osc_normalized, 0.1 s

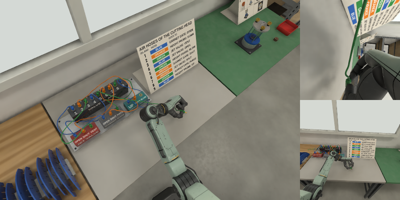R 600 -252 48, -58 -58 -57, 67 -74 8, 1, tips 22 41 128, 25 68 131, 8 54 76, -13 52 67. Base. Camera 384 187 948, 36 -30 -88, -52 -85 7

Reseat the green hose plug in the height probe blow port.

[0.011, 0.008, -0.056, 0.000, 0.000, 0.000, 1.00, 0.000, 0.000, 0.000, 0.000, 0.000, 0.000, 0.000, 0.000, 0.000, 0.000, 0.000, 0.000, 0.000, 0.000, 0.000]
